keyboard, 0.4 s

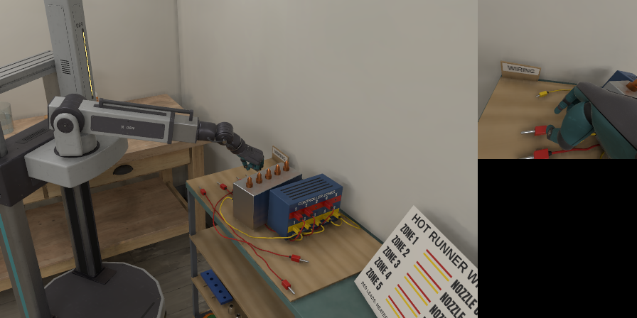R 71 952 1658, 2 95 30, 100 -1 -3, 10, tips 15 27 122, 15 68 123, 6 36 87, -9 31 78, -18 32 70. Base. Camera 1884, 1 48 88, 100 -1 0

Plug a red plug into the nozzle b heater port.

> a1 f16 w5 q15 x1
